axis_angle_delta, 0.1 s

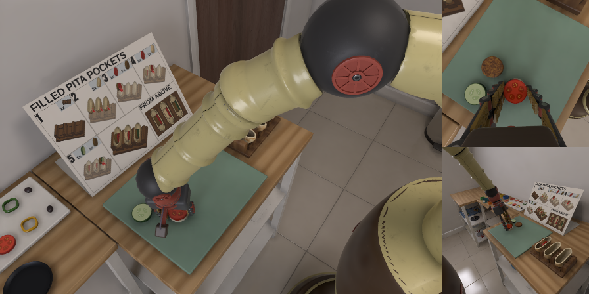R 519 365 836, 21 -18 -96, -64 -77 0, 52. Camera 107 531 1635, 50 -38 -78, -60 -80 0

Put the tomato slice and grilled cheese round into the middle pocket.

position: 0.1 -0.1 0.4; rotation: 0.80 -0.58 0.12 0.1; gripper: 4.4
